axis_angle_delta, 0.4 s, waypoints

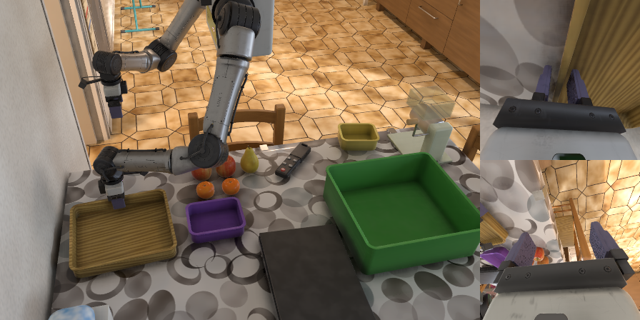R 448 33 221, 0 0 -100, 0 -100 0, 94. L 471 324 35, 0 0 -100, -8 100 0, 30. Camera 276 1426 1083, -15 -75 -64, -98 20 0

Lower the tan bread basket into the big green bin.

right position: 0.0 0.0 0.0
left position: 0.0 0.0 -1.0; rotation: 0.40 0.91 -0.08 0.4; gripper: 0.0
